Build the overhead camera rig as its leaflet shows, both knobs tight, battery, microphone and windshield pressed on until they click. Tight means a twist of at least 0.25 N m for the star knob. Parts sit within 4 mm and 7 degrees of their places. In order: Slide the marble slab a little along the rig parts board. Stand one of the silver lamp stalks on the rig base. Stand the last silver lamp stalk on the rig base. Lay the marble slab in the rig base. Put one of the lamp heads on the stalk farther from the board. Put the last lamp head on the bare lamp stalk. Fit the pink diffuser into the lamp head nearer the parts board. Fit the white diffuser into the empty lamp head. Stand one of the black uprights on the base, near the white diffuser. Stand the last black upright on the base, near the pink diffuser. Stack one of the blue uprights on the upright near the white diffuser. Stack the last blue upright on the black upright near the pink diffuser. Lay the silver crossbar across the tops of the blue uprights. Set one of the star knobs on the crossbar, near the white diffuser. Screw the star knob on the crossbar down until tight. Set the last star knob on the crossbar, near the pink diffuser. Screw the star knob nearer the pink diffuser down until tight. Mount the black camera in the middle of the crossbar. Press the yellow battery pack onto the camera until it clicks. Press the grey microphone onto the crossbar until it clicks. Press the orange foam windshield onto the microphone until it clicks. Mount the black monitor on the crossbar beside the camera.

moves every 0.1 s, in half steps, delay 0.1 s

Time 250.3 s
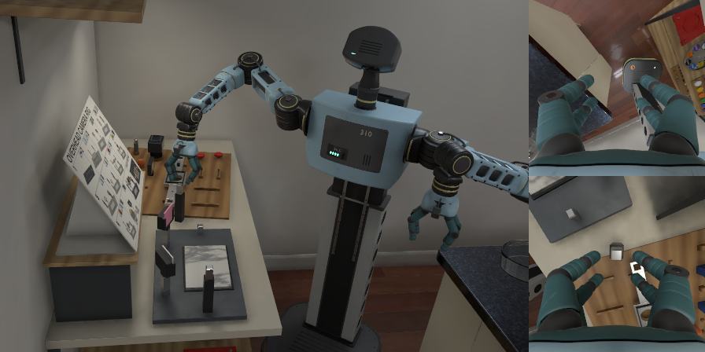C528 R448709629494597476403500525042t519471631i519529631m481529631r481471631e501627694 L617674508500600500412500548060t519538631i519462631m481463631r481538631e685644530

R501522503501504498500
R503534502501506498500
R503538502
R506540502502504501500
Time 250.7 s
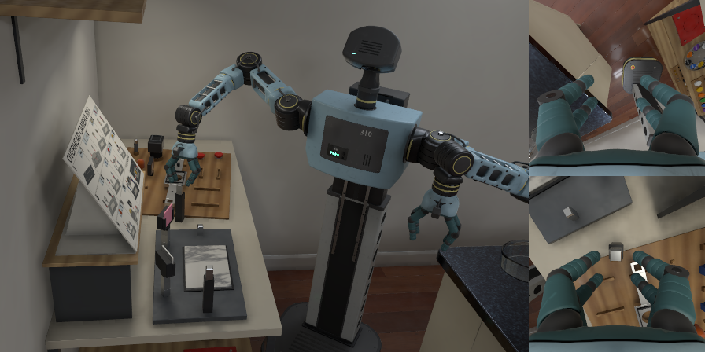C528 R448712629494597476404500526042t519471631i519529631m481529631r481471631e500628693 L617674508500600500412500548060t519538631i519462631m481463631r481538631e685644530

R503540502
R503538502
R502538501
R502538501e486514496
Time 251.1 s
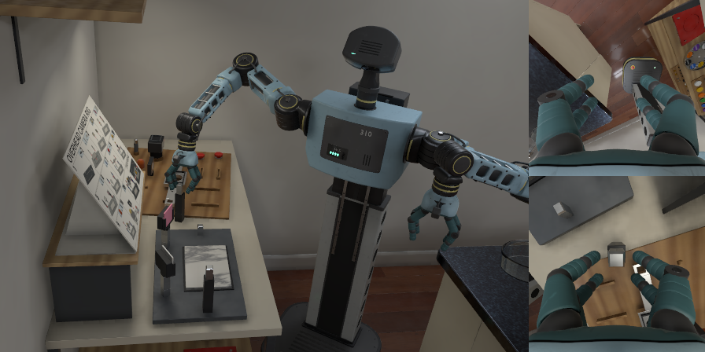C528 R448719630493597477404500528042t519471631i519529631m481529631r481471631e497628692 L617674508500600500412500548060t519538631i519462631m481463631r481538631e685644530

R502538501
R501534503
R502528504
R503518502
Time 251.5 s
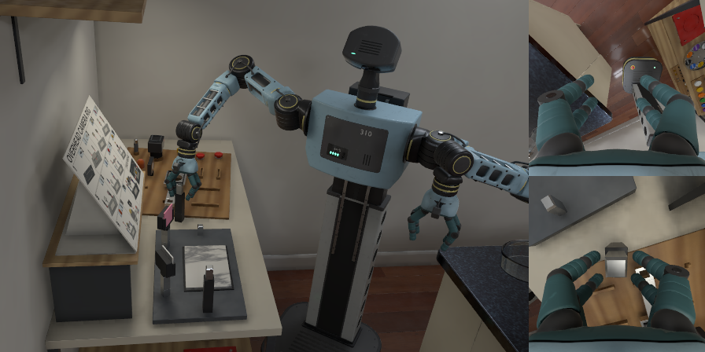C528 R448725630493597477404500528042t519471631i519529631m481529631r481471631e494630691 L616674508500600500412500548060t519538631i519462631m481463631r481538631e685644530

R502508501
hold
hold
Rt500505500i500495500m500495500r500506500
hold
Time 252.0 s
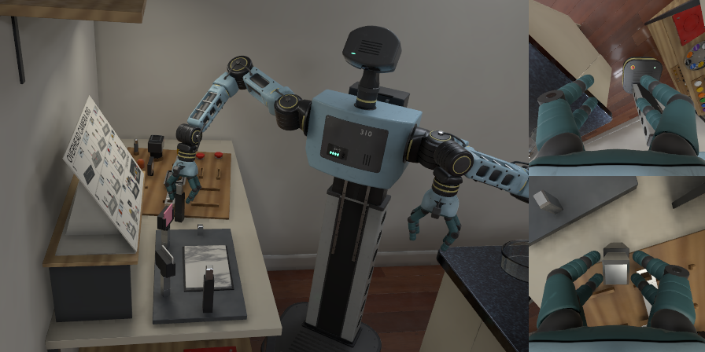C528 R448728630493597477404500528042t519471631i519529631m481529631r481471631e493631690 L617674508500600500412500548060t519538631i519462631m481463631r481538631e685644530

Rt500505500m500495500
Rt500505500i500495500m500495500r500506500
Rt500505500i500496500m500495500r500506500
Rt500505500i500496500m500495500r500506500
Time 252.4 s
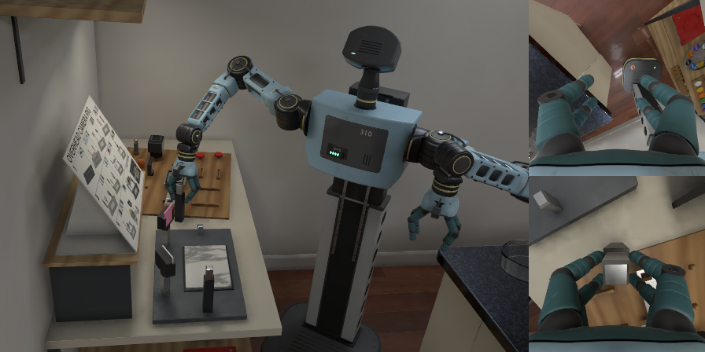C528 R448728630493597477404500528031t519477631i519524631m481524631r481477631e493631690 L617674508500600500412500548060t519538631i519462631m481463631r481538631e685644530

Rt500505500i500496500m500495500r500506500
Rt500505500i500496500m500495500r500506500
Rt500500499i500501500m500495500r500506500
Rt500499500m500495500r500506500
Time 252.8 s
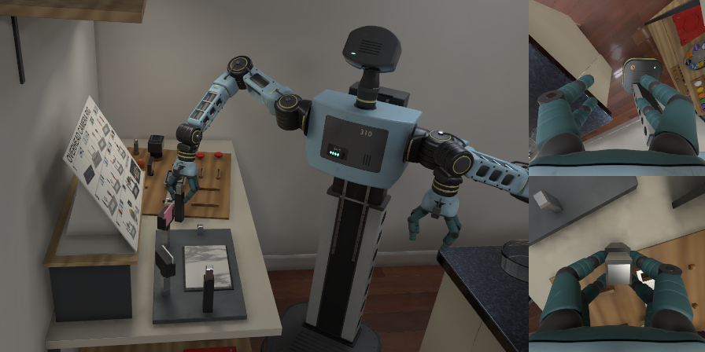C528 R448728630493597477404500528023t519481632i519521631m481518631r481484631e493631690 L617674508500600500412500548060t519538631i519462631m481463631r481538631e685644530

Rm500495500r500506500
Rm500495500r500506500
Rm500495500r500506500
Rm500495500r500505500
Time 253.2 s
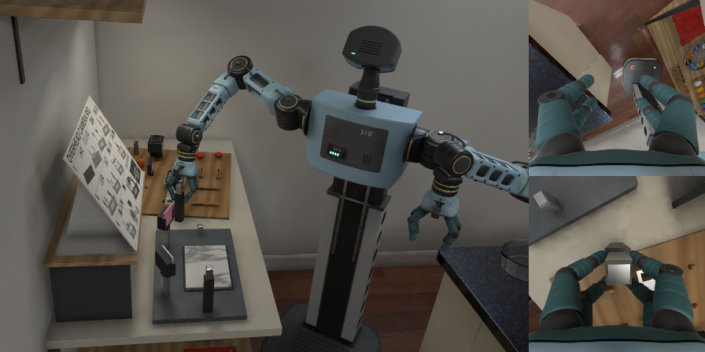C528 R448728630493597477404500528025t519480632i519522631m481512631r481491631e493631690 L617674508500600500412500548060t519538631i519462631m481463631r481538631e685644530

Rm500495500
R502496501m500495500
R502490501t500513495i500482494m500483491r500517490
R502484501t500525489i500466483m500468478r500533477
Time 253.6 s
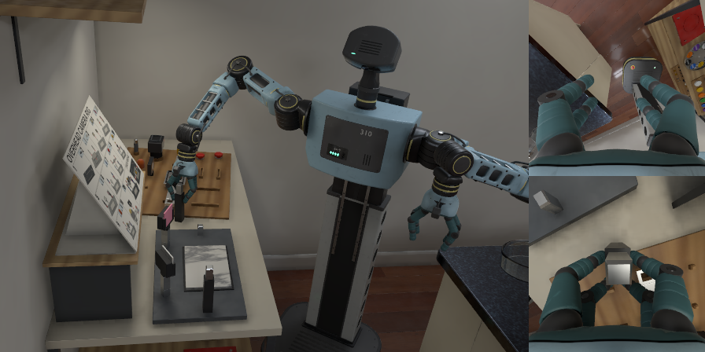C528 R448728630493597477404500528025t519480632i519522631m481508632r481494632e493631690 L617674508500600500412500548060t519538631i519462631m481463631r481538631e685644530

R501482503t500532482i500456471m500460464r500542462
R502480501t500530483m500461465r500541463
R502480501i500456470
R502482501t500528484
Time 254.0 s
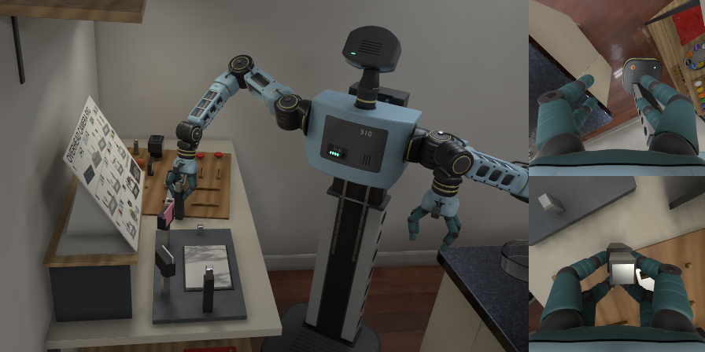C528 R448725630493597477404500528019t519484630i519520631m481505630r481496631e494630691 L616674508500600500412500548060t519538631i519462631m481463631r481538631e685644530

hold
hold
hold
hold
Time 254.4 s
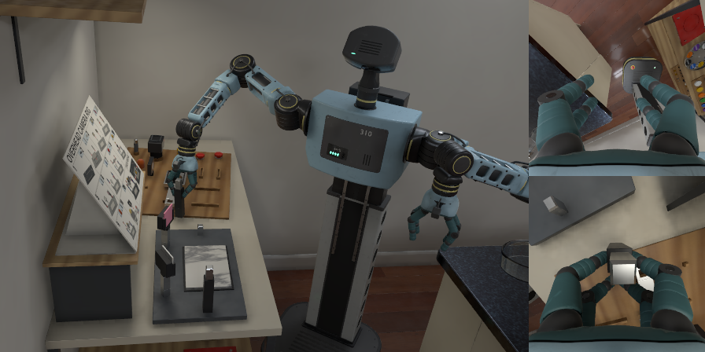C528 R448723630493597477404500528019t519484630i519519631m481505630r481496631e495629691 L616674508500600500412500548060t519538631i519462631m481463631r481538631e685644530

R505488496499498502500
R508476491499496502500
R513462487499492504500
R515454481499490504500
R518452476501488506500
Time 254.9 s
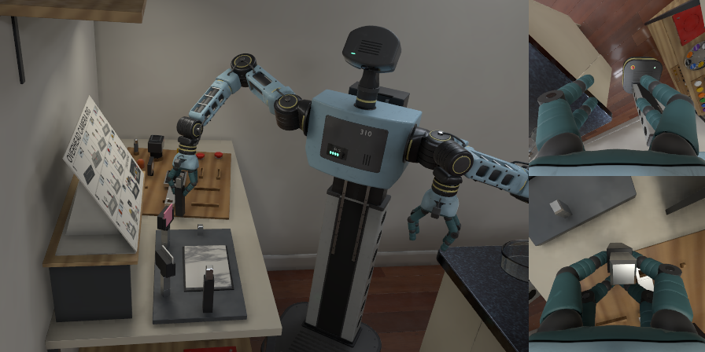C528 R449720629492597477403499526019t519484630i519519631m481505630r481496631e496629692 L616674508500600500412500548060t519538631i519462631m481463631r481538631e685644530

R521456471499486504500
R527468463501482503500
R534480455499478502500e491508496
R537490450500474500500
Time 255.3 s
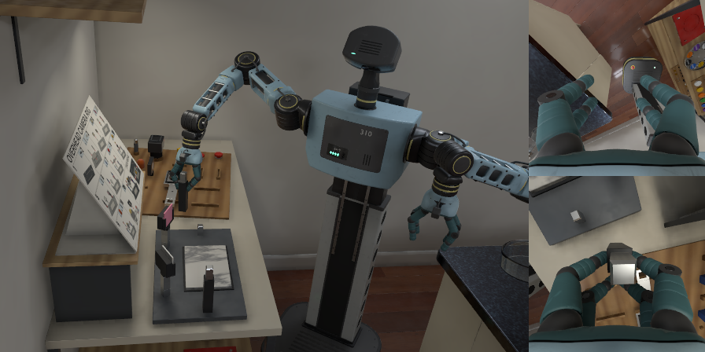C528 R452713624491597477402496518019t519484630i519520631m481505630r481496631e498627692 L617674508500600500412500548060t519538631i519462631m481463631r481538631e685644530

R538494446500474500500
R538498446500474500500
R538500446497474501500
R538500449497474501500
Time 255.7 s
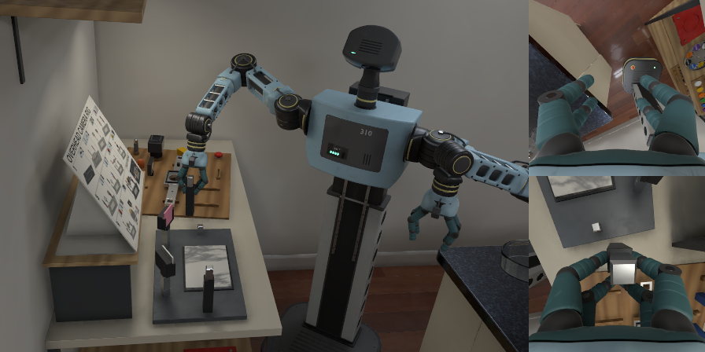C528 R458712616494597476400496505019t519484630i519520631m481505630r481496631e494629690 L616674508500600500412500548060t519538631i519462631m481463631r481538631e685644531

R536498452498476499500
R532498459500480500500
R524498468500486500500
hold
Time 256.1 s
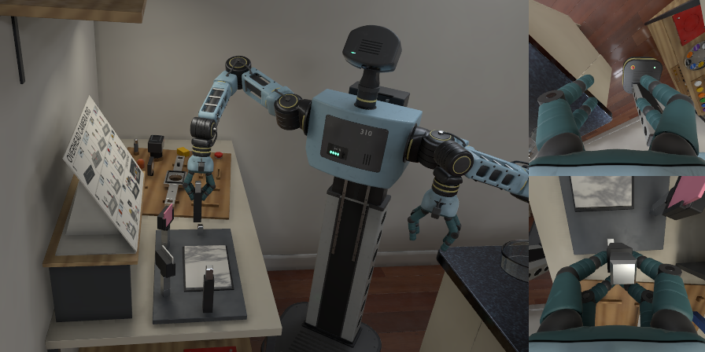C528 R464712606498597475401496489019t519485630i519520631m481505630r481496631e490630687 L617674508500600500412500548060t519538631i519462631m481463631r481538631e686644531

R507498493498496499500
hold
Rt500527485i500456469
hold
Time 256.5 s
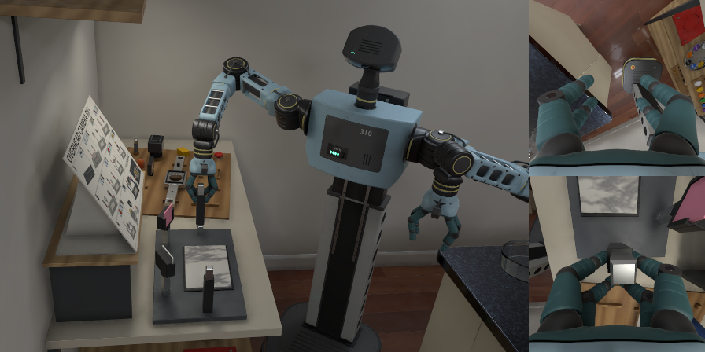C528 R466712604499597475401496486019t519485630i519520631m481505630r481496631e488631686 L617674508500600500412500548060t519538631i519462631m481463631r481538631e686644531

hold
R503502502
R505504503
R505506503501502503500
R505506503
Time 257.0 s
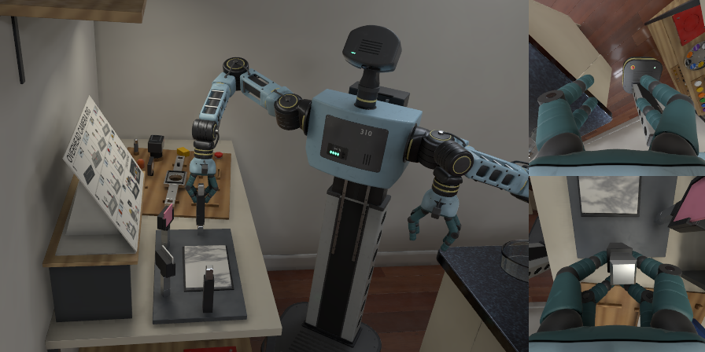C528 R466712604500597475401496486019t519484630i519519631m481505630r481496631e488631686 L617674508500600500412500548060t519538631i519462631m481463631r481538631e686644531

R503506502
R503506502
R502508501
R502508501
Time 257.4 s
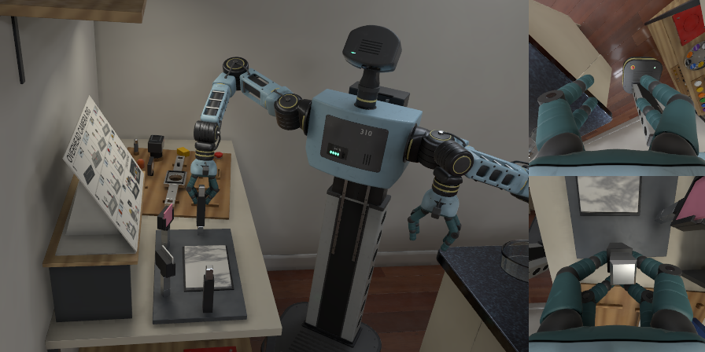C528 R467714604498597475401495486019t519484630i519519631m481505630r481496631e488631686 L617674508500600500412500548060t519538631i519462631m481463631r481538631e686644531

R502510501
R502510501
R502512501
R502514501
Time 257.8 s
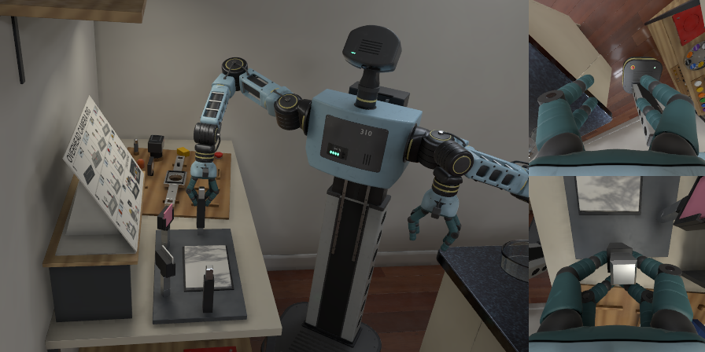C528 R467716604498597475401495486019t519484630i519519631m481505630r481496631e487631685 L617674508500600500412500548060t519538631i519462631m481463631r481538631e686644531

R502516501
R502520501
R502522501
R502522504t499527486i501456468
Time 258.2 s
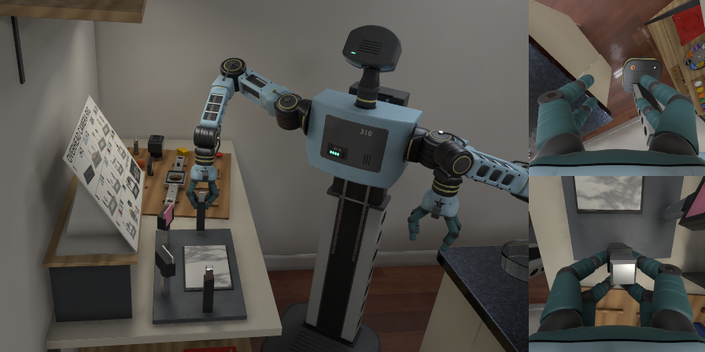C528 R467719604498597475401495486019t519484630i519519631m481505630r481496631e486632684 L617674508500600500412500548060t519538631i519462631m481463631r481538631e686644531

R502522504
R502520504
R502514501
hold
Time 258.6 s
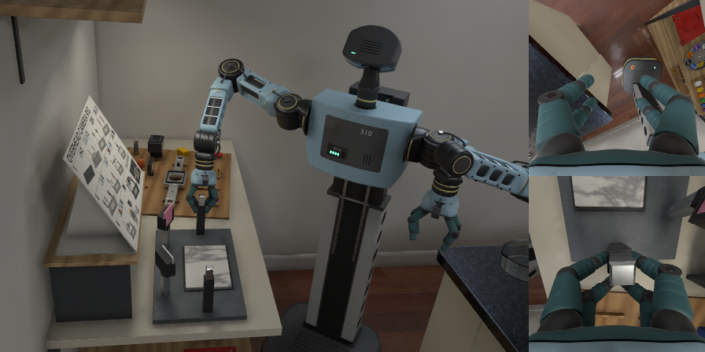C528 R467723604498597475401495487019t518484630i519519630m481505630r481496631e485632683 L617674508500600500412500548060t519538631i519462631m481463631r481538631e686644531

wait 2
Rt500514494i500474488m500477486r500524485
Rt501500500i500499500m500501500r500501500
Rt500498500i500502500m500502500r500498500
Rt500496500i500504500m500504500r500496500
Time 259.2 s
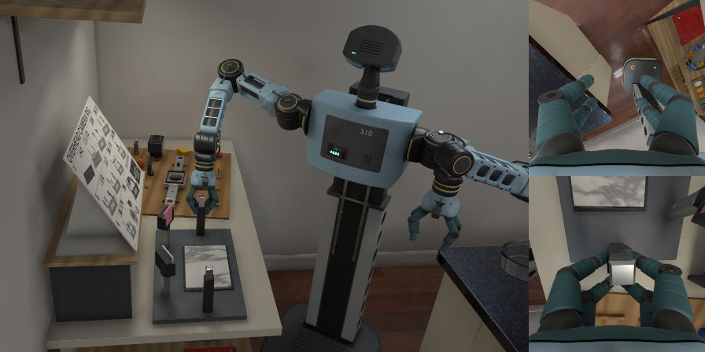C528 R467723604498597475401495487020t518483630i519520631m481506631r481496631e485633683 L617674508500600500412500548060t519538631i519462631m481463631r481538631e686644531

Rt500489501i500510500m500515500r500484500
R502500501t500484501i500515500m500520500r500478500
Rt500490501i500511500r500480500
Rt500498500i500502500
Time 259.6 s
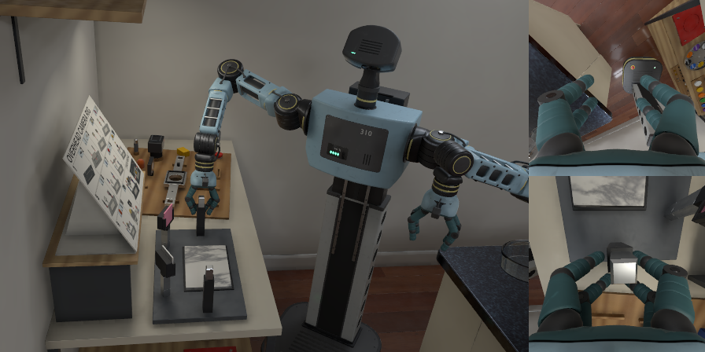C528 R467724604498597475401495486039t519473631i519529631m481518631r481484632e484633683 L617674508500600500412500548060t519538631i519462631m481463631r481538631e686644531

Rt500502500i500496500
Rm500502500
hold
hold
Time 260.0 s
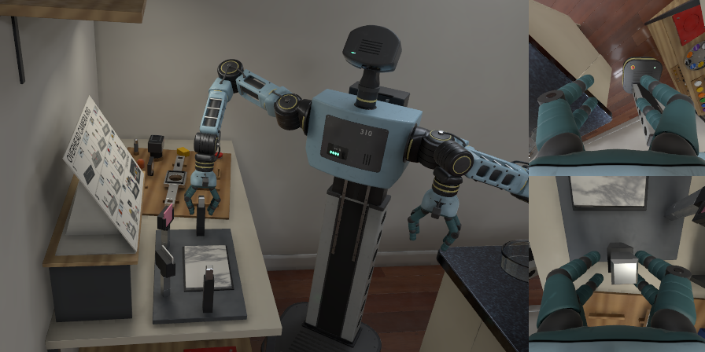C528 R467724604498597475401495486044t519471631i519531631m481528631r481471631e484633683 L617674508500600500412500548060t519538631i519462631m481463631r481538631e686644531

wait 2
R501490510e510502511
R500478519
R499466528
R496460531
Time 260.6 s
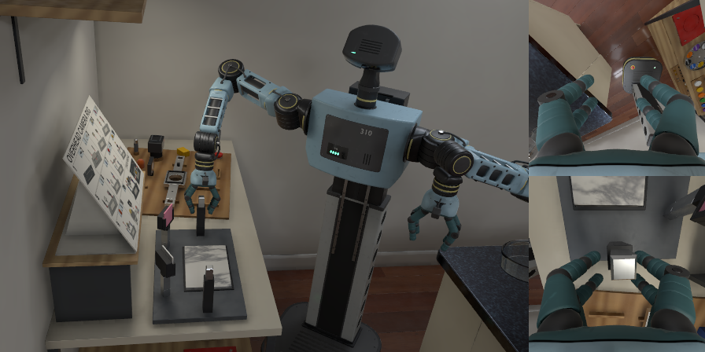C528 R467722605498597475401495486042t519471631i519530631m481529631r481471631e486633684 L616674508500600500412500548060t519538631i519462631m481463631r481538631e686643531

R493458533500502500500
R484462535500506500500
R474470536501514498500
R463478538499524497500
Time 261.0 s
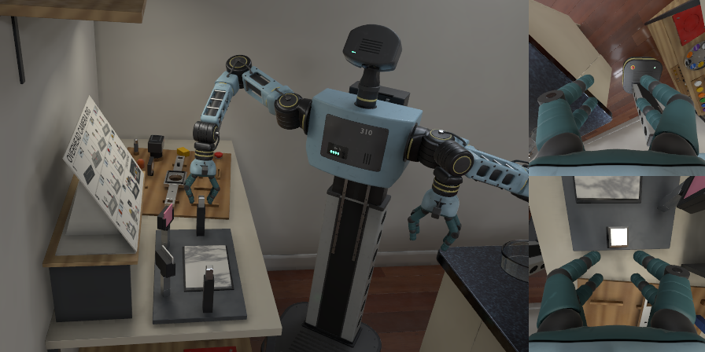C528 R466716610498597475401494487042t519471631i519530631m481529631r481471631e492629689 L617674508500600500412500548060t519538631i519462631m481463631r481538631e686643531

R452484540499534497500
R442488546498542499500
R436490547498544499500
R433490547498546499500e510502507
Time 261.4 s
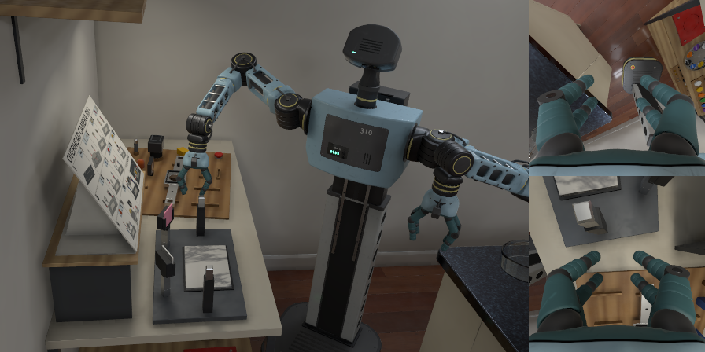C528 R458713617495597475400496505042t519471631i519530631m481529631r481471631e495628691 L617674508500600500412500548060t519538631i519462631m481463631r481538631e686643531

R432490546498544499500
R430488545498546499500
R432488546498546499500
R432488546498546499500
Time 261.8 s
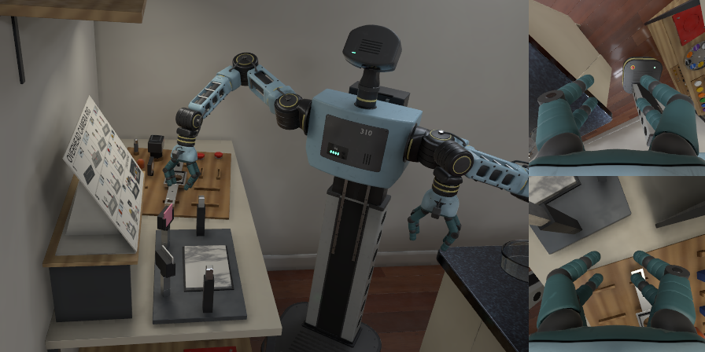C528 R446711624490597476405498531042t519471631i519530631m481529631r481471631e496628691 L617674508500600500412500548060t519538631i519462631m481463631r481538631e686644531

R431490548498544499500
R431492548498544499500
R432496546500544500500e486510493
R434500546500546500500
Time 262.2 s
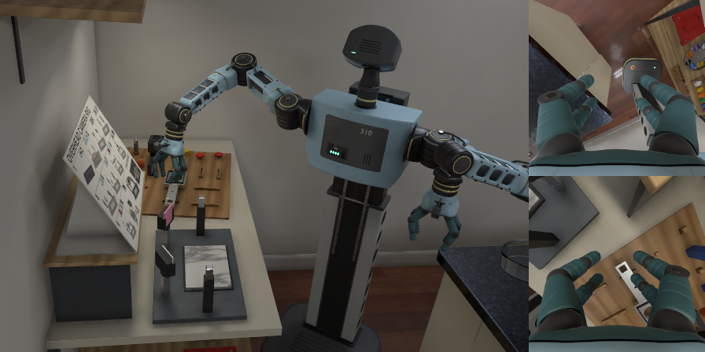C528 R433709632486597478416500555042t519471631i519530631m481529631r481471631e495628691 L617674508500600500412500548060t519538631i519462631m481463631r481538631e686644531

R437506545501546503500
R439510546501546503500
R437512545501544503500
R438512543501544503500
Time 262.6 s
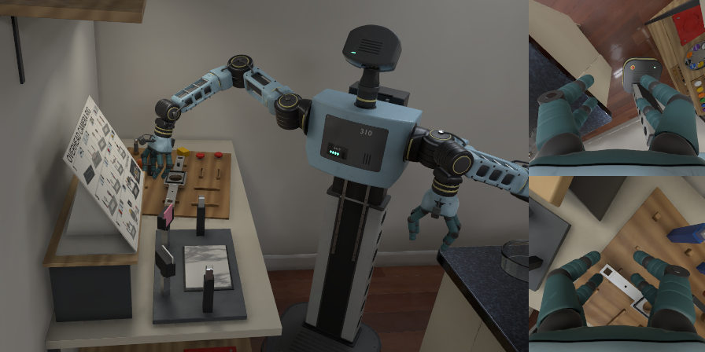C528 R422710639480597483434500575042t519471631i519530631m481529631r481471631e492630689 L616674508500600500412500548060t519538631i519462631m481463631r481538631e686644531

R438514543501546503500
R438514543501546503500
R439514542501546503500
R441514543501544503500
